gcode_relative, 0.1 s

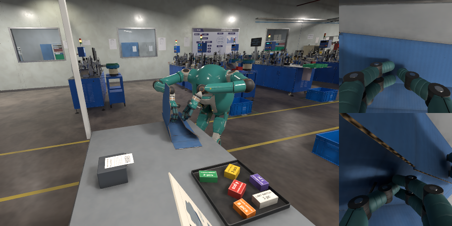R 622 -12 819, 39 36 -85, 12 89 44, 0, tips 0 -2 144, 12 3 145, -12 4 145. L 610 81 850, 41 -34 -85, 65 76 0, 2, tips 0 11 145, 12 -10 146, -12 -6 145. Base. Camera 1604 712 1304, -75 -58 -33, -60 80 -3

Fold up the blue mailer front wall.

T2 G91 G1 X0.0 Y0.0 Z0.0 A0.0 B0.0 C0.0 S7.0
T2 M100 (middle) 0.0 -1.2 1.1
